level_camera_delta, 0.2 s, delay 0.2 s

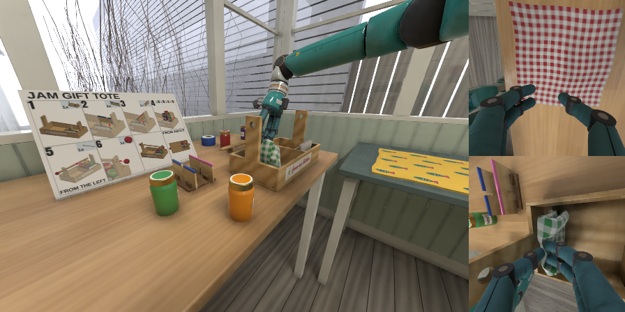R 90 120 487, -29 91 -30, 63 42 65, 0, tips 0 -11 146, 12 4 147, -12 5 147. L -432 110 -86, 0 100 0, -71 0 70, 35, tips 0 26 145, 12 -26 147, -12 -25 146. Base. Head -46 20. Camera 242, 0 34 94, 100 0 0

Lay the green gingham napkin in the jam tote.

R505508504504500496500t500512494i500490495m500491496 L500500500500500500501t500501500i500501500m500500500 E501500
